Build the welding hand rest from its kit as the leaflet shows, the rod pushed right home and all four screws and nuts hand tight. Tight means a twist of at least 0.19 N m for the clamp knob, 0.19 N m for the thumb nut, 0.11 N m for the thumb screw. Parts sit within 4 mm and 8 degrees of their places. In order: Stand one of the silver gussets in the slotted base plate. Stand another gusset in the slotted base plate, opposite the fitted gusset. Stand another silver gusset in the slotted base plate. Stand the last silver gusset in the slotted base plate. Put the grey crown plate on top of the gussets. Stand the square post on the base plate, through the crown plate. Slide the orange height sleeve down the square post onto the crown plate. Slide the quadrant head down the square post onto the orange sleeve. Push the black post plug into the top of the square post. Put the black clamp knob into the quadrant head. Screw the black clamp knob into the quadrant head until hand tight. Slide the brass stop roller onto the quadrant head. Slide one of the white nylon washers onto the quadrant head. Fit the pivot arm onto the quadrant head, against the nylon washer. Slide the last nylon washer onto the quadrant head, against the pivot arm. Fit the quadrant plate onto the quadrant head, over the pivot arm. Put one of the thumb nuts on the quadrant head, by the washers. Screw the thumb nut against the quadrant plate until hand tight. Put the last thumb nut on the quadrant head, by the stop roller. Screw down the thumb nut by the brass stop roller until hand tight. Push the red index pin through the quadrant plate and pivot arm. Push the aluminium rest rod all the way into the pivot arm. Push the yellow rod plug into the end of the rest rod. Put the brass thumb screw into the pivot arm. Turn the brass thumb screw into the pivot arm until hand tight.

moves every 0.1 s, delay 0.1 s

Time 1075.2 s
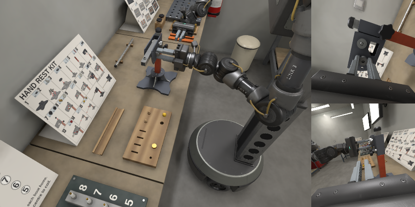C550 R525636467467500405405499533010e593594561 L500630431406500533502600505023e603635359

hold
hold
hold
L500499500483499507500
L500499499465499513500
L500499499454500517500
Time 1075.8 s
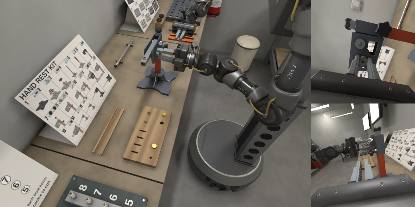C550 R525636467467500405405499533010e593594561 L500630431405500532497600491023e603635359

L500499499453500517500
L500499499453500517500
L500499499456500516500
L500499499470500511500
hold
